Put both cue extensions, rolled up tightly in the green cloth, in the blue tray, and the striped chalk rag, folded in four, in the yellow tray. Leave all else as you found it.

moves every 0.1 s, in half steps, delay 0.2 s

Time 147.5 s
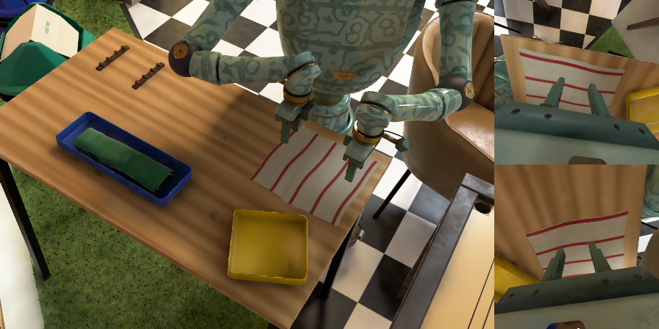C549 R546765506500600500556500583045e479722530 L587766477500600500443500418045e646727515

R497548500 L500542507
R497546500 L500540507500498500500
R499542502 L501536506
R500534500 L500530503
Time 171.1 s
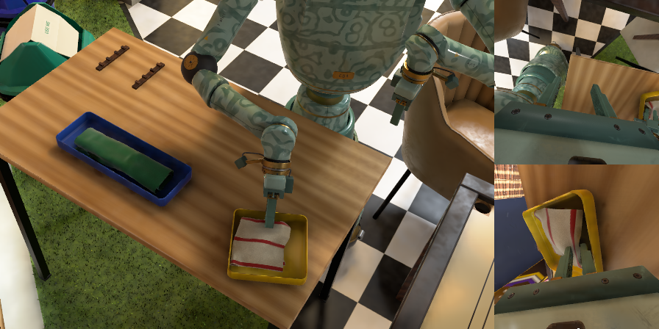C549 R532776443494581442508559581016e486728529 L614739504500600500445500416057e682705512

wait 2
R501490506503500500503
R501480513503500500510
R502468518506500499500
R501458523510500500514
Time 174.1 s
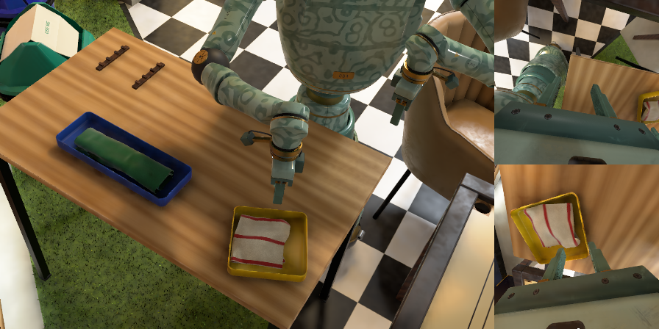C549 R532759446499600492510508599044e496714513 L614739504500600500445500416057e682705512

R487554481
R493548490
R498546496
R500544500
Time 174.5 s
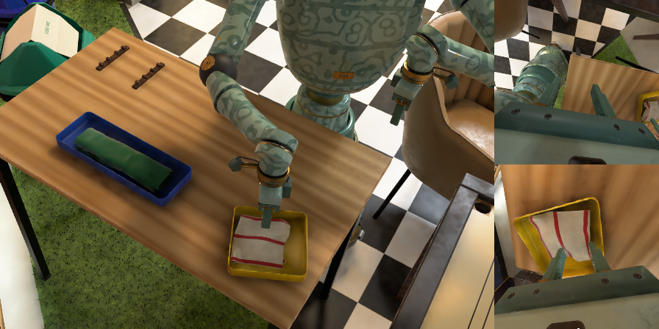C549 R529769442499600490510510599044e499718513 L614739504500600500445500416057e682705512

R500536500
R499528502
R500514500
R500504500
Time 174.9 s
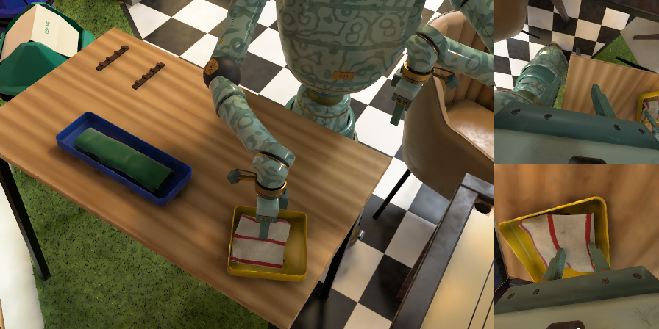C549 R528778441499599490510510599044e501720514 L614739504500600500445500416057e682705512

hold
hold
hold
R499482502
R500458503
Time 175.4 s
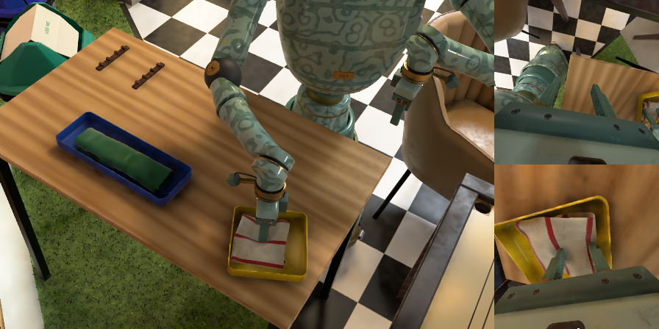C549 R528779441499599490510511599044e501720514 L614739504500600500445500416057e682705512

R504430508
R512414518500500500503
R523408536
R536414553503500500509
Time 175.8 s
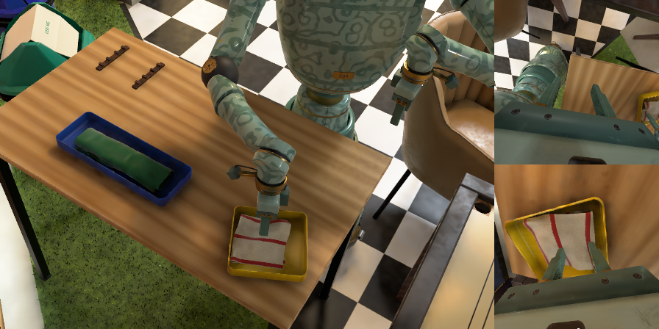C549 R529768442499599489510511599046e497717514 L614739504500600500445500416057e682705512

R546430567
R553448574503500500509
R553464574
R550474572503500500505
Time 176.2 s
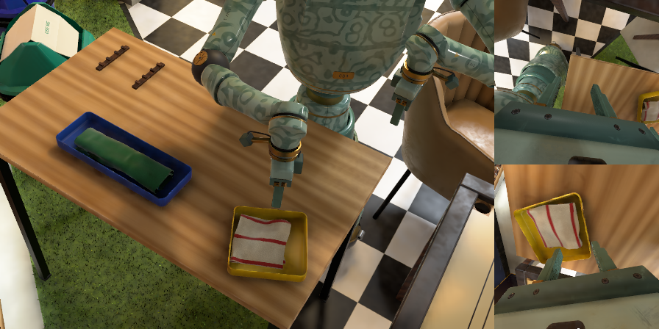C549 R537752454499599489510511599065e492714514 L614739504500600500445500416057e682705512

R544482563
R536490553
R522496531
R507498510
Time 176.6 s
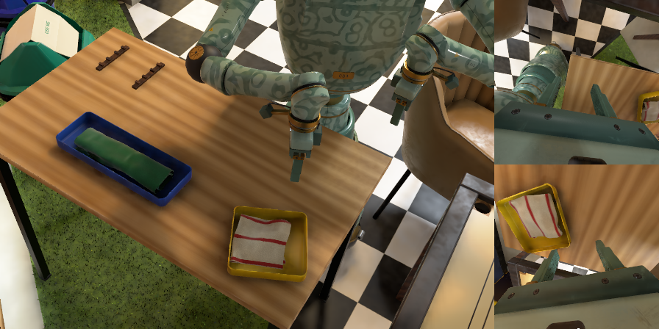C549 R547747467499599489510511599070e490711514 L614739504500600500445500416057e682705512

hold
hold
hold
hold
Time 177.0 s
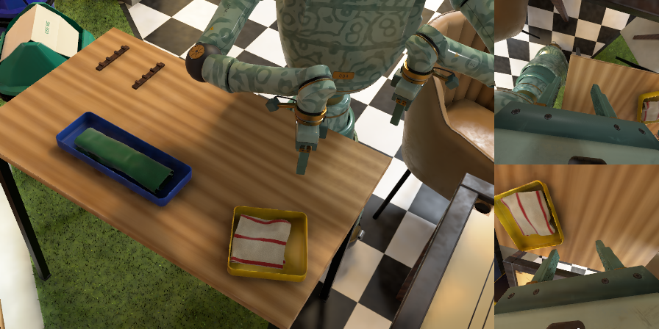C549 R549747469499599490510510599070e490710513 L614739504500600500445500416057e682705512

hold
hold
hold
hold
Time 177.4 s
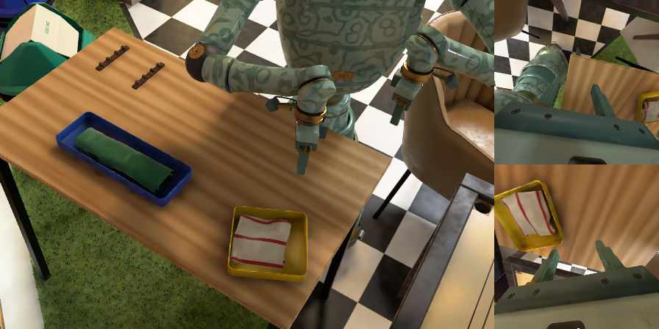C549 R549747469499599490510510599070e490710513 L614739504500600500445500416057e682705512

hold
hold
hold
hold
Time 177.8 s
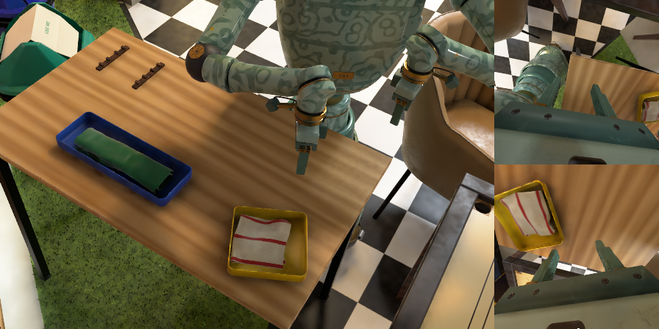C549 R549747469499599490510510599070e490710513 L614739504500600500445500416057e682705512

done
